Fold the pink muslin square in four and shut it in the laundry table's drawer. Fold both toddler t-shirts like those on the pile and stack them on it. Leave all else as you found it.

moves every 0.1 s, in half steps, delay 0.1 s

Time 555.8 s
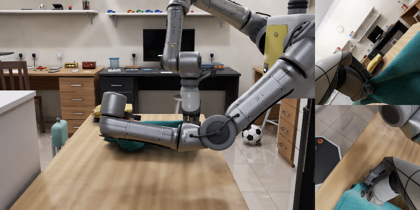C515 R534596525506584554494554416000t517544634i525559635m507560635r489554631e532471575 L460595531477583551495552415001t518455633i525439635m506438635r489444632e546582462

R500514474504500501500t501512495 L500514474506500499500t500491496
R501514476504500501500t501512496 L499516479506500499500t500491496
R502516474506500499500t501512496 L499516479506498499500t500491496
R503518477506500499500t501513496 L500516480504498501500t500490497
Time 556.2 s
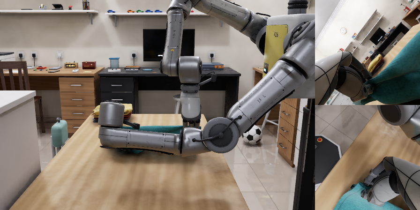C515 R534600519506582558494558419000t517543633i525559635m507560635r489554631e532474567 L459599525478580555495556417001t518456632i525439635m506438635r489444632e548583460

R503518477504500501500t501513496 L499516479504500501500t500490497
R502516478506500502500t501513495 L500516480506500499500t500490497
R502516478504500501500t501512495 L500518480506500499500t500491496
R500520480506500499500t501512495 L502520478504500501500t500491496
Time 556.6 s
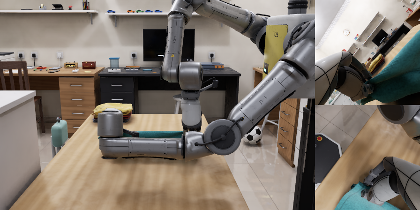C515 R534604514506579561494562422000t517544634i525559635m507560635r489554631e532479560 L459603520478578559496559420001t518455633i525439635m506438635r489444632e549584459

R499522479t501513495 L500522477504500501500t500491496
R499524479504500501500t501513496 L500524477506500499500t500490497
R500524480504500501500t501513496 L502524478506500499500t500490497
R502526481504500501500t501513496 L500522480t500490497
